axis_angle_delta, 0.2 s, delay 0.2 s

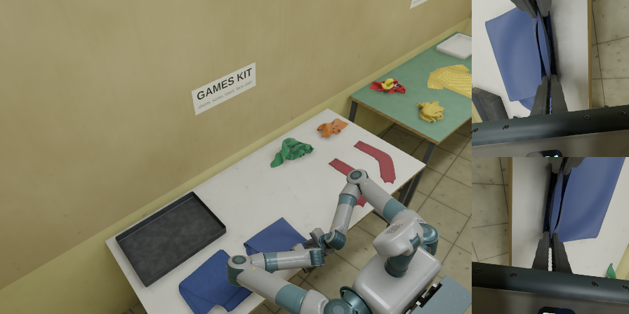R 483 -79 40, 57 0 -82, 82 0 57, 6. L 482 51 40, 57 0 -82, -82 0 -57, 4. Base. Camera -119 733 1625, 59 -41 -70, -61 -79 -6

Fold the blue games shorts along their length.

right position: -1.8 0.0 -0.5; rotation: 0.01 -1.00 0.01 2.9; gripper: 0.6
left position: -1.8 0.0 -0.4; rotation: 0.01 -1.00 -0.01 2.8; gripper: 0.0
base: 0.0 0.0 0.0
